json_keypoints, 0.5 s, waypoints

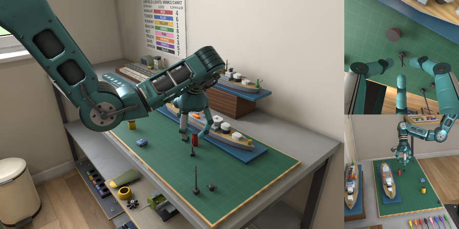R 459 -18 88, -1 -1 -100, -6 -100 1, 34, tips 0 -25 152, 22 13 153, -22 12 153. Base. Camera 57 -527 491, 49 74 -46, 82 -57 -5
{"arm": {"points": [459.7, -17.3, 208.1, 460.7, 8.8, 87.9, 457.4, -44.8, 88.3], "thumb": [0.0, -25.1, 152.4], "index": [22.0, 12.7, 152.6], "middle": [-21.6, 12.4, 152.6]}, "base": [0.0, 0.0, 0.000]}

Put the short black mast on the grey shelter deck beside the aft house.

{"arm": {"points": [459.0, -17.2, 167.4, 459.4, 1.4, 47.2, 457.1, -37.4, 47.5], "thumb": [0.0, -17.4, 152.4], "index": [14.8, 8.4, 152.7], "middle": [-14.3, 8.2, 152.8]}}
